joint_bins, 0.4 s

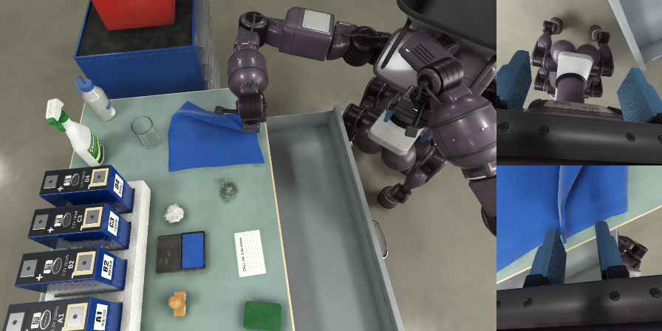R joints 122 91 -69 105 -82 113 -87, 696 -373 910, -27 -25 -93, -70 -61 37, 34. L joints 139 50 -44 124 119 -115 113, 528 43 1069, 0 0 -100, 0 -100 0, 94. Torso joints 30. Camera 1166 65 1763, -34 -35 -87, -65 76 -5

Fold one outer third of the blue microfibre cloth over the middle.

121 157 135 107 129 99 125 93 128 128 128 128 128 128 128 255 128
